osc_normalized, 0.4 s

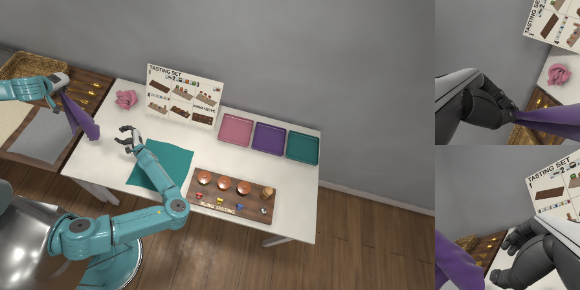R 518 -124 1031, 8 95 -31, 100 -8 0, 36, tips 15 21 124, 21 72 125, 4 73 125. L 551 64 1252, 16 43 -89, -97 23 -7, 0, tips 12 -46 123, 21 -49 125, 3 -49 125. Base. Camera 36 -581 2051, 46 0 -89, 18 -98 10

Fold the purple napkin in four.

[0.000, 0.000, 0.000, 0.000, 0.000, 0.000, 0.24, 0.000, 0.000, 0.000, 0.000, 0.000, 0.000, 0.000, 0.000, 0.000, 0.036, 0.038, -0.015, 0.364, -0.088, -0.146, 1.00, 0.000, 0.000, 0.000, 0.000, 0.000, 0.000, 0.000, 0.000, 0.000, 0.000, 0.000, 0.000]
